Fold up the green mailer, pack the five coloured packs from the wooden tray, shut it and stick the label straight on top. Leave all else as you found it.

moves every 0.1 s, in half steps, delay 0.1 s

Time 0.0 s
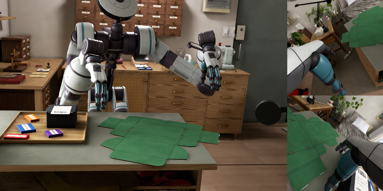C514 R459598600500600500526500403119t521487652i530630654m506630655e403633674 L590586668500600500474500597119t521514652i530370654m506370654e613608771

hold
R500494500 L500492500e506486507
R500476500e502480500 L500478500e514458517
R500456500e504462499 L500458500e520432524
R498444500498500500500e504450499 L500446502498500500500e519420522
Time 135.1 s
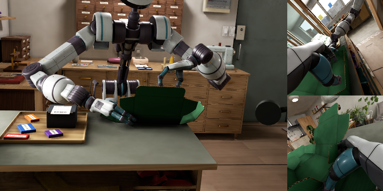C514 R489622620581552528540487409119t530475645i530638649m506638650e354595709 L544590657474595480593530523055t521480653i530404654m505404654e626594761

L609486454511516502500
L611500454510516500500
L610504452508516500500
L610508450508516500500
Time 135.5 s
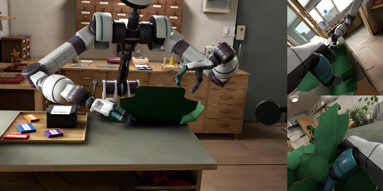C514 R489622620581552528540487409119t530475645i530638649m506638650e354595709 L566588648471595489594530513055t521480653i530404654m505404654e626588753

L604508451508514500500
L596506453508512500500
L579504460508512498500
L561506470505508497500
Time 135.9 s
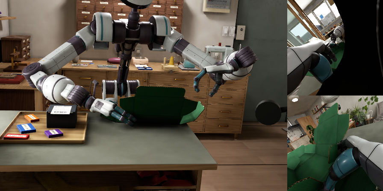C514 R489622620581552528540487409119t530475645i530637649m506638650e354595709 L586589639468595497595532506055t521480653i530404654m505404654e623581742

L539506481503506497500
Rt487498497 L519506492
hold
hold
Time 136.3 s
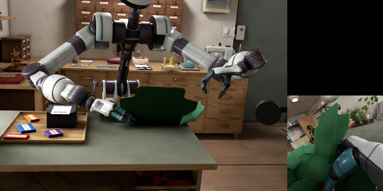C514 R489622620581552528540487409119t530475644i530638649m506638650e354595709 L591590637469595499595531504055t521480653i530404654m505404654e622578739

hold
hold
hold
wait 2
L512518499500500508500
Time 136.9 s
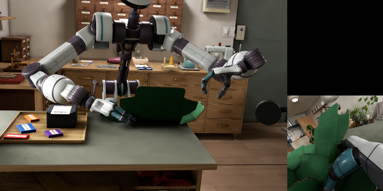C514 R489622620581552528540487409119t530475644i530638649m506638650e354595709 L591590637469595499595531504055t521480653i530404654m505404654e622578739

Ri500501500 L522538499499500516500
Rt487497498 L533564499500500527500
L530578498499500533500
Ri500499500 L518590496500500537500
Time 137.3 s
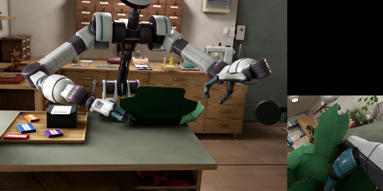C514 R489622620581552528540487409119t530475644i530639649m506638650e353595709 L595600637454589498589546503055t521480653i530404654m505404654e620584740

L499590496500500537500e468542495
L481580496497500535500
L469560497497498533500
L450530496498500529500
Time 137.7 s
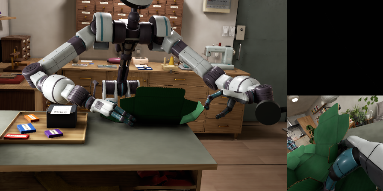C514 R489622620581552528540487409119t530475644i530638649m506638650e353595709 L592615637432573497573568503055t521480653i530404654m505404654e612593738

Rt487498497 L440506498499500525500
L434490498499500523500
L436488497499500525500
L438486495499500525500
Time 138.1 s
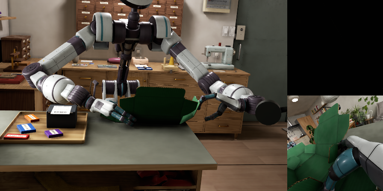C514 R489622620581552528540487409119t530475644i530638649m506638650e353595709 L579614637421561497561580502055t521480653i530404654m505404654e606602739

L440486497501500522500e473532508
L438484497500500518500e477530509
L440484498499500515500
L444488498500500510500
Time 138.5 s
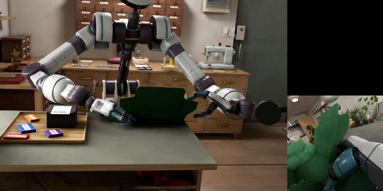C514 R489622620581552528540487409119t530475644i530638649m506638650e353595709 L566610636413550496550587502055t521480653i530405654m505404654e601608741

L452490496499500506500
Rt487497498 L460492496
L469496497i500499501
L481498498
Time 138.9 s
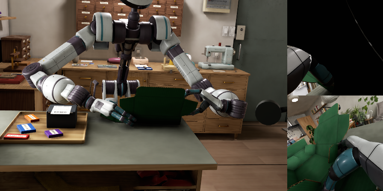C514 R489622620581552528540487409119t530475644i530638649m506638650e353595709 L558608636412547496547588502055t521480653i530404654m505404654e598612741

hold
hold
L500502498
Rt489518505i500492504
Rt490519505i501482505
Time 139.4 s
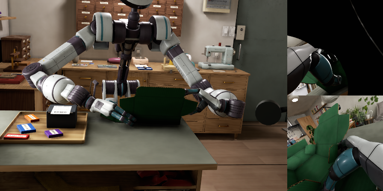C514 R489622620581552528540487409119t530475645i529637649m506638650e353595709 L557608636412547496547588502055t521480653i530404655m505404654e597612741

Ri501481505
Ri502481504 Li500500499
Ri502481502
Ri501481501
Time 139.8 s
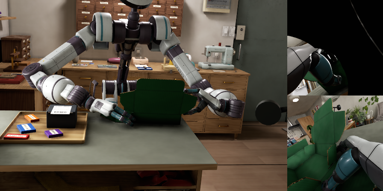C514 R489622621581552528540486409118t532488649i531615655m506638650e353596709 L557608636412547496547588502055t521480653i530404654m505404654e597612741

Ri500481501
Ri498481500
Lm501500501
hold
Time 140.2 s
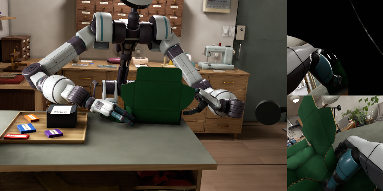C514 R489622620581552528540486409110t532489649i530602656m506638650e354596709 L557608636412547496547588502055t521480653i530404654m505404654e597612741

hold
Lm500501500
Lm500501500
L487498499501500494500
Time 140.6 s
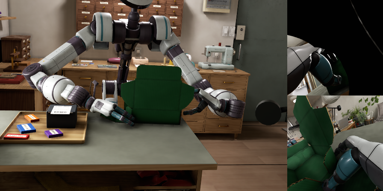C514 R489622620581552527540486409110t532489649i530601656m506638650e354596709 L557608636412547496547588502055t521480653i530404654m506404655e597612741

L473494500501500487500
L465492499501500477500
L467494499502498469500e528480506
L471496498502498463500e533472503
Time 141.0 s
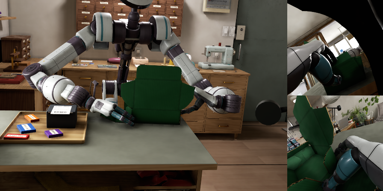C514 R489622620581552527540486409110t532489649i530601656m506638650e354596709 L551607636420559496559580503055t521480653i530404654m506405654e600610742

L475500497502500463500e530470498
L475506497502500461500
Ri500506498 L475512497504500460500
Ri500509497 L475518497503500458500m500497503
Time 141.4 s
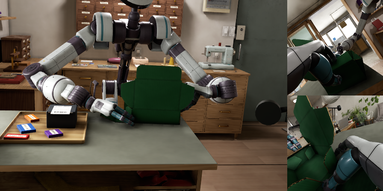C514 R489622621581552527540486409110t532490649i530602655m506638650e354596709 L549605635438578496578563504053t521480653i530404654m506407652e607603742

L477526497505502458500m499496504
Ri500506499 L475534497505502458500i500500501m499494505
Ri500499501 L473544498505502456500
Ri500497502 L473550498506502460500m500492505
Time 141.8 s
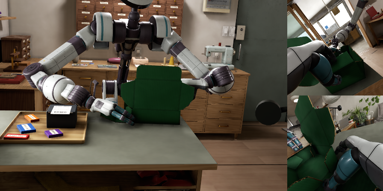C514 R489622621581552528540486410112t531492649i530611653m506638650e354596709 L548603636458590496590543504052t521480653i529405653m506409653e610596738

Ri500494502 L474558495507500464500m500490505
Ri501489502 L475564497506500470500i501499502m500488504
Ri501486501 L477568497505502474500m500486505
Ri501484500 L479570496504502479500i501497503m500484505
